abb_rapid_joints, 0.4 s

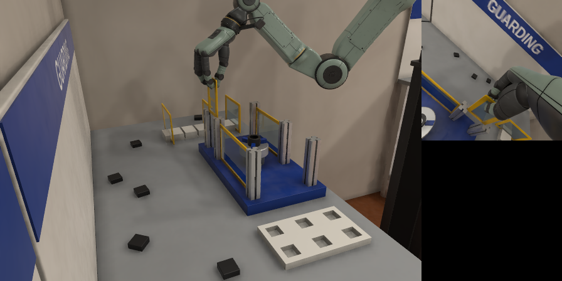R joints 19 28 108 19 -101 -23, 663 -118 277, 2 -2 -100, 97 22 2, 0, tips 20 46 149, 27 65 150, 5 63 150, -16 61 146. Torso joints 765. Base. Camera 900 873 532, -20 -89 -41, -97 23 -4
MoveAbsJ [19.2,27.8,107.8,18.7,-100.9,-23.2], vmax, fine, tool0;
g_MoveTo 0.0;
Set_thumb [19.9,46.2,148.6];
Set_index [27.4,65.0,149.9];
Set_middle [5.1,63.4,149.9];
Set_ring [-16.3,61.1,145.6];
Set_torso [764.9];
Set_base [0.0,0.0,0.0];

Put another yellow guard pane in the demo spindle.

MoveAbsJ [19.1,26.0,106.6,18.5,-98.1,-24.1], vmax, fine, tool0;
g_MoveTo 0.1;
Set_thumb [18.9,59.2,143.6];
Set_index [26.9,57.3,147.1];
Set_middle [5.4,60.7,148.7];
Set_ring [-15.3,58.1,144.6];
Set_base [-0.2,0.0,0.0];
